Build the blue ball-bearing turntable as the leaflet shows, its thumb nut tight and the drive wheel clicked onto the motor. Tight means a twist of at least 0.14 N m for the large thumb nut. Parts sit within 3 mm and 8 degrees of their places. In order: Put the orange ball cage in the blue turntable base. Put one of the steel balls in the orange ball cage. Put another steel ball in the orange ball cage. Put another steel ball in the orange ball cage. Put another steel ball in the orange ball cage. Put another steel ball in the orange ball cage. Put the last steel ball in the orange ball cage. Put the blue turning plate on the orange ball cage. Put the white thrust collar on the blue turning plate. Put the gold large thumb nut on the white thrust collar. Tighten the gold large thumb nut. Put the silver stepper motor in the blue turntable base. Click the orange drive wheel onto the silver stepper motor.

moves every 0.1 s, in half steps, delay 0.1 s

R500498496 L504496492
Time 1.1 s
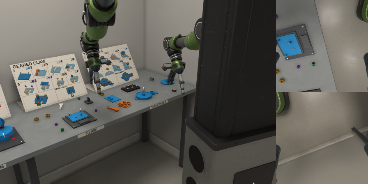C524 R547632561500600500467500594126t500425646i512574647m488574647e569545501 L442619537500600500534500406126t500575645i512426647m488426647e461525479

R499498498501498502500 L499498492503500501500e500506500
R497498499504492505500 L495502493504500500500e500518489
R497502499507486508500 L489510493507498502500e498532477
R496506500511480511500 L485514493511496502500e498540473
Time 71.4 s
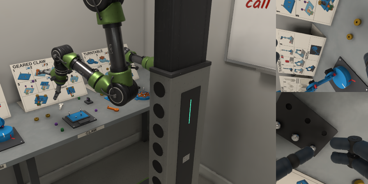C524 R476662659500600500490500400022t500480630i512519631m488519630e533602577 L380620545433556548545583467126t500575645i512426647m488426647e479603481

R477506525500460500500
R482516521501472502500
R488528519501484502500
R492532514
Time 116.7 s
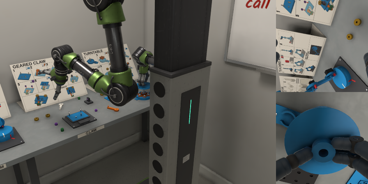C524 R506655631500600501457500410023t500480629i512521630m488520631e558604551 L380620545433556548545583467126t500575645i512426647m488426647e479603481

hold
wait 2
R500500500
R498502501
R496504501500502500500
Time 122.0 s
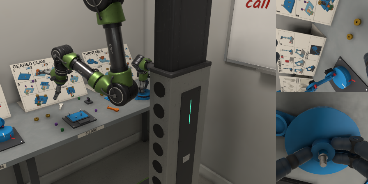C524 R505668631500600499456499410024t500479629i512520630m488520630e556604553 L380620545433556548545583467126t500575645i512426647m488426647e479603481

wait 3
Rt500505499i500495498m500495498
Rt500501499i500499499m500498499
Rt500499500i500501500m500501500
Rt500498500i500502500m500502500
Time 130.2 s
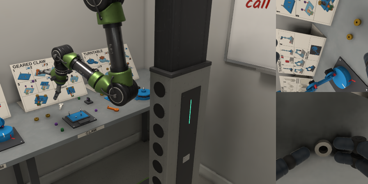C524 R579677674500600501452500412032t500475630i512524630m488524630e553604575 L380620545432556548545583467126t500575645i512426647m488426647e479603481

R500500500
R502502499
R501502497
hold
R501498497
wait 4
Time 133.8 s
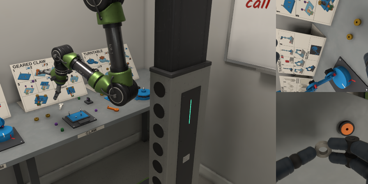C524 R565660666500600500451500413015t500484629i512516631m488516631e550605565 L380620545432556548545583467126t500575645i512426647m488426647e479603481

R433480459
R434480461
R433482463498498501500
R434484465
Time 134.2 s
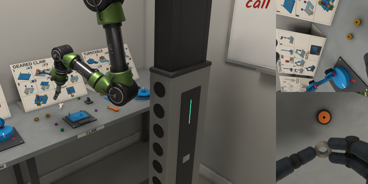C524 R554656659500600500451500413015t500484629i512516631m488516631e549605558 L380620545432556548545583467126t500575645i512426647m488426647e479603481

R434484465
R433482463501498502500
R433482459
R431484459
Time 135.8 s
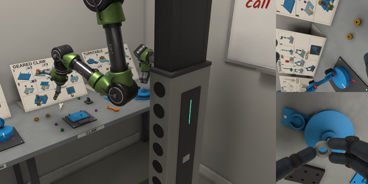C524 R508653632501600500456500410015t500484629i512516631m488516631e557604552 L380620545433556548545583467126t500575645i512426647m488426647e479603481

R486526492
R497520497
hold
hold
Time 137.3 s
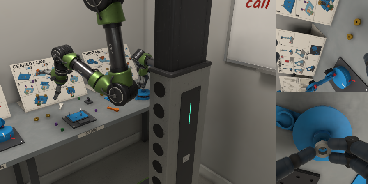C524 R505660631500600500456500410016t500483629i512516630m488516631e557604553 L380620545433556548545583467126t500575645i512426647m488426647e479603481

R502512499
R500510500
R499508498
R501506497
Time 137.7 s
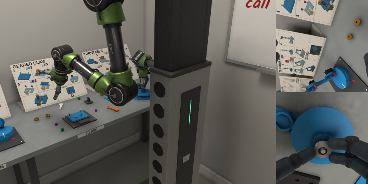C524 R505662631500600500456500410016t500483629i512516630m488516631e557604553 L380620545433556548545583467126t500575645i512426647m488426647e479603481

R503506497
R503506497
R502508499
R502506499
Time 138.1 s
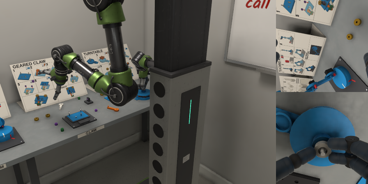C524 R505663631500600500456500410016t500483629i512516630m488516631e557604553 L380620545433556548545583467126t500575645i512426647m488426647e479603481

R502504499
R502504499
hold
R502504499
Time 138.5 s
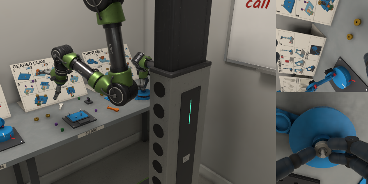C524 R506664631500600500456500410016t500483629i512516630m488516631e557604553 L380620545433556548545583467126t500575645i512426647m488426647e479603481

hold
R502502499
R502498499
hold
hold
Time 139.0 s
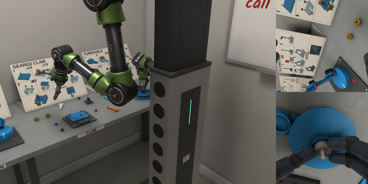C524 R506665631500600500456500410016t500483629i512516630m488516630e557604553 L380620545433556548545583467126t500575645i512426647m488426647e479603481

hold
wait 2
Rt500502499i500498499m500498499
Rt500501500i500499500m500499500
Rt500499500i500501500m500501500
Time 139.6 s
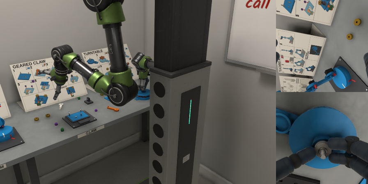C524 R506665631500600500456500410016t500483629i512516630m488516631e557604553 L380620545433556548545583467126t500575645i512426647m488426647e479603481

R502500499t500497500i500503500m500503500
Rt500496500i500504500m500504500
Rt500495500i500505500m500505500
hold
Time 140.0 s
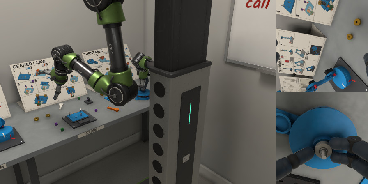C524 R506665631500600500456500410022t500480630i512519630m488519631e557604553 L380620545433556548545583467126t500575645i512426647m488426647e479603481

hold
hold
hold
R499486498
R499472498
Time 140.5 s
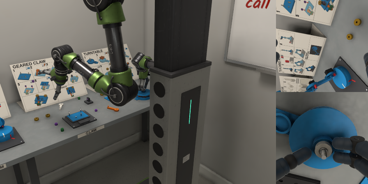C524 R506665631500600500456500410028t500477630i512522630m488522631e557604553 L380620545433556548545583467126t500575645i512426647m488426647e479603481

R499452498
R496442500t500496500i500504500m500504500
R472444504500496500500t500495500i500505500m500505500
R445454508500494500500
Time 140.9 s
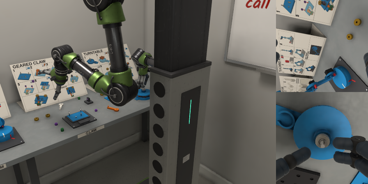C524 R505657631500600500456500410032t500475630i512524630m488524631e557604553 L380620545433556548545583467126t500575645i512426647m488426647e479603481

R422476510500492500500
R414496509500490500500
R409508508498490501500
R409512508498490501500
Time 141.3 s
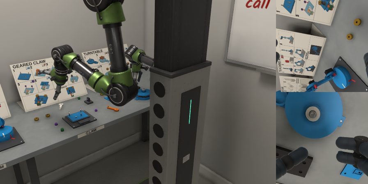C524 R492653633501600500460500408038t500472630i512527631m488527631e551605559 L380620545433556548545583467126t500575645i512426647m488426647e479603481

R409512508500490500500
R409510508501490502500
R408508511501490502500
R409506513501490502500
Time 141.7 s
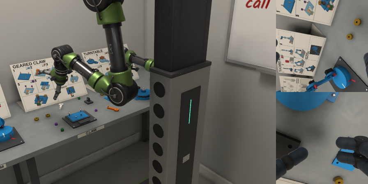C524 R479656634501600500465500406038t500472630i512527631m488527631e541604566 L380620545433556548545583467126t500575645i512426647m488426647e479603481

R411506512501490502500
R410506510501490502500
R411506512501490502500
R409506513500490500500
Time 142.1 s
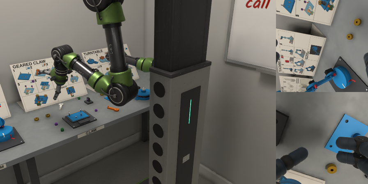C524 R461657636500600500471500404038t500472630i512527631m488527631e530602573 L380620545433556548545583467126t500575645i512426647m488426647e479603481

R409506515500490500500
R407508513501490502500
R408510511501488502500
R412516509501488502500
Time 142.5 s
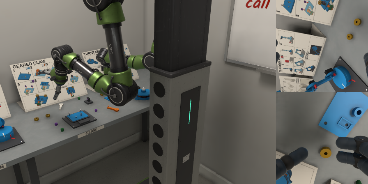C524 R445659639501600500477500403038t500472630i512527631m488527631e518598578 L380620545433556548545583467126t500575645i512426647m488426647e479603481

R433530508
R458544507
R481550505
R493544503
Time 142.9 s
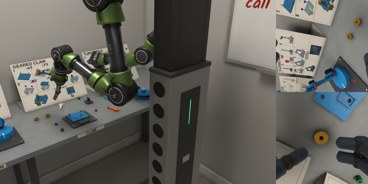C524 R434664640501600500481500402038t500472630i512527631m488527631e506591583 L380620545433556548546583467126t500575645i512426647m488426647e479603481

R500528500
hold
hold
hold
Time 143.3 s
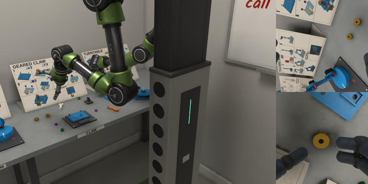C524 R433669640500600500481500402038t500472630i512527631m488527631e504590584 L380620545433556548545583467126t500575645i512426647m488426647e479603481

hold
hold
R503498501
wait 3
R503500501
R503504501
R503508503
R503512503
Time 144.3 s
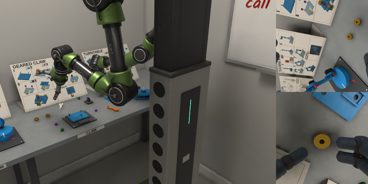C524 R433670641500600500481500402038t500472630i512527631m488527631e504590584 L380620545433556548545583467126t500575645i512426647m488426647e479603481

R503514503
R503514501
R502514499
R502512499
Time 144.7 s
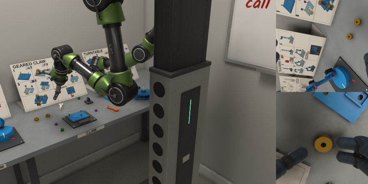C524 R434672641500600500481500402038t500472630i512527631m488527631e503589585 L380620545433556548545583467126t500575645i512426647m488426647e479603481

R502514499
R502514499
R502514499
R502510499
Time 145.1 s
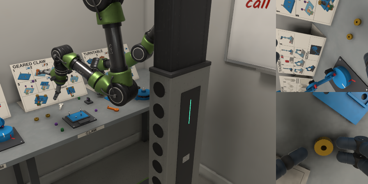C524 R434675641500600500481500402038t500472630i512527631m488527631e502588586 L380620545433556548545583467126t500575645i512426647m488426647e479603481

R502508499
R502506499
hold
R502502499
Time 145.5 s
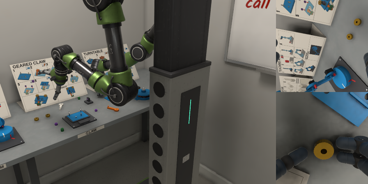C524 R434677641500600500481500402038t500472630i512527631m488527631e501587586 L380620545433556548545583467126t500575645i512426647m488426647e479603481

hold
R502502499
R504502499
hold
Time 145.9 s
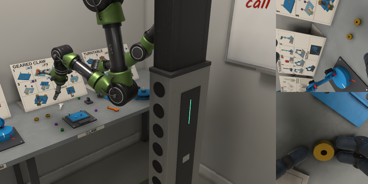C524 R434677641500600500481500402038t500472630i512527631m488527631e501587586 L380620545433556548545583467126t500575645i512426647m488426647e479603481

hold
hold
Rt500504500i500496500m500495500
Rt500505500i500495500
Rt500505500i500495500m500495500
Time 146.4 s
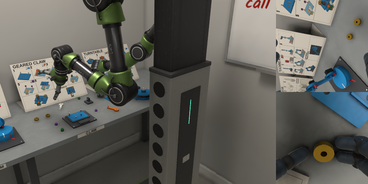C524 R434677641500600500481500402034t500474630i512525631m488525631e501587586 L380620545433556548545583467126t500575645i512426647m488426647e479603481

Rt500505500i500495500m500494500
Rt500505500i500495500m500495500
Rt500505500i500495500m500494500
Rt500501500i500495500m500499499
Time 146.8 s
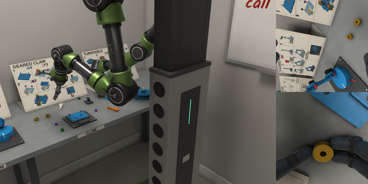C524 R434677641500600500481500402022t500480630i512519631m488519631e501587586 L380620545433556548545583467126t500575645i512426647m488426647e479603481

Rt500501499i500499500m500499499
Rt500504498i500499499m500497498
Rt500507496i500497498m500495498
Rt500506497i500497498
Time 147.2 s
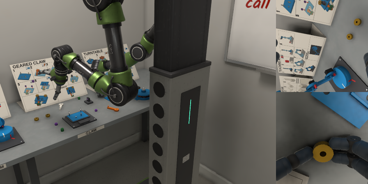C524 R434678641500600500481500402021t500481629i512518631m488519631e501587586 L380620545433556548545583467126t500575645i512426647m488426647e479603481

hold
hold
R502488499
R502476499
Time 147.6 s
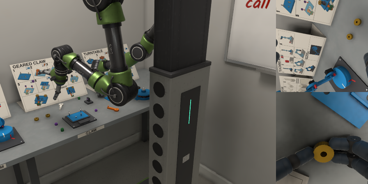C524 R434677641500600500481500402020t500482629i512518630m488519631e501587586 L380620545433556548545583467126t500575645i512426647m488426647e479603481

R502460499500498500500
R504448499
R516440496498498501500
R530436495498496501500
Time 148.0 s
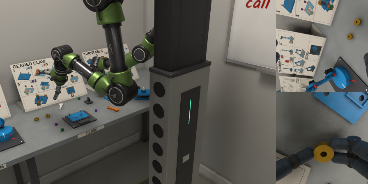C524 R434671641500600500482500402020t500482629i512518630m488519631e503589585 L380620545433556548545583467126t500575645i512426647m488426647e479603481

R550446492500492500500
R564458489500486500500i500496498m500495498
R572470488500484500500t500505498m500494498
R575474489500486500500t500506498i500495498
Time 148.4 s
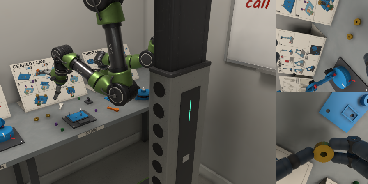C524 R442662640500600500487500401020t500482629i512518630m488519631e513595581 L380620545433556548545583467126t500575645i512426647m488426647e479603481

R575476489500486500500m500494497
R575478489499488498500t500506497
R577480488499486498500
R578480490500488500500
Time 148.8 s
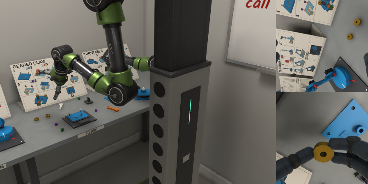C524 R454658638500600500495500400019t500482629i512517630m488518631e526601575 L380620545433556548545583467126t500575645i512426647m488426647e479603481

R579478488500486500500
R577478488500486500500
R577480488500486500500
R577484488500486500500
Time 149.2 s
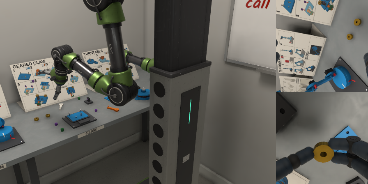C524 R467655637500600500504500400019t500482629i512517630m488518631e537604569 L380620545433556548545583467126t500575645i512426647m488426647e479603481

R578486486500486500500
R577490484500488500500
R577494484500488500500
R577496484500488500500
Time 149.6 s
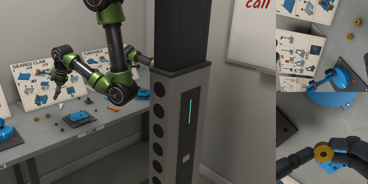C524 R480653635500600500511500401019t500482629i512517630m488518631e547605562 L380620545433556548545583467126t500575645i512426647m488426647e479603481

R578498486500488500500
R576498487500488500500
R576500487499488498500
R574502487502488499500
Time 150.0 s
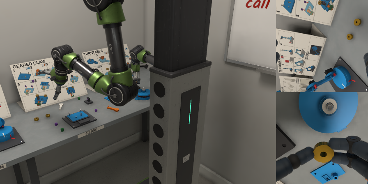C524 R493653633499600499519500402019t500482629i512517630m488518631e555605554 L380620545433556548545583467126t500575645i512426647m488426647e479603481

R568506488502490499500
R558512489500492500500
R536518493
R518524497
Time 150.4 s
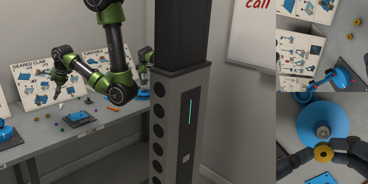C524 R504654631500600499524499403019t500482629i512517630m488518631e560603546 L380620545433556548545583467126t500575645i512426647m488426647e479603481

R506518500
hold
R502502499
hold
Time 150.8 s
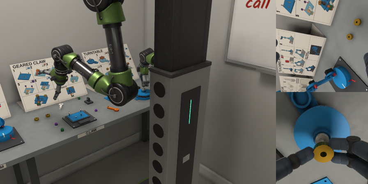C524 R505657631500600499525499403019t500482629i512517630m488518631e561603545 L380620545433556548545583467126t500575645i512426647m488426647e479603481

hold
R500500500
R501502502502500499500
R501504502
R503506501
R503506501
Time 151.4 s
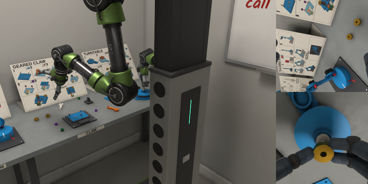C524 R505658632500600500525500403019t500482629i512517630m488518631e561603545 L380620545433556548545583467126t500575645i512426647m488426647e479603481

R504508500
R502508499
hold
R499504498
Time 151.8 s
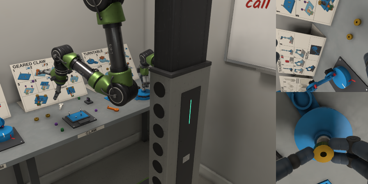C524 R506659632500600500525500403019t500482629i512517630m488518631e561603545 L380620545433556548545583467126t500575645i512426647m488426647e479603481

hold
hold
R499500498
R500502500
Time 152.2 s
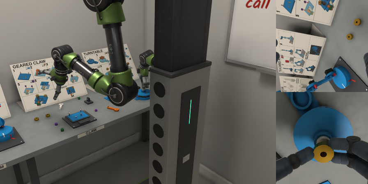C524 R506660632500600500525500403019t500482629i512517630m488518630e561603545 L380620545433556548545583467126t500575645i512426647m488426647e479603481

R500502500
R500502500
R502502499
R502504499
